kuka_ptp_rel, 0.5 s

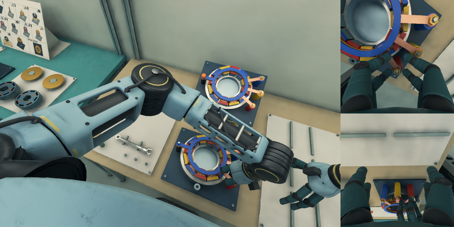R joints 81 86 -106 123 -92 60 36, 351 -291 987, 0 26 -97, -100 1 0, 112, tips 19 -66 132, 19 66 131, -19 66 131, -19 -66 131. L joints 76 -10 -104 88 72 -82 -138, 310 -128 970, 7 4 -100, 50 -87 0, 22, tips 19 19 131, 19 -19 131, -19 -19 131, -19 19 131. Torso joints 841. Base. Camera 119 24 1529, 51 21 -83, 38 -93 0

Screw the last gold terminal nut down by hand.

L: PTP_REL {A1 -3.99, A2 0.73, A3 3.67, A4 -0.25, A5 -0.60, A6 -5.39, A7 37.85}
L: GRIP(21.7)
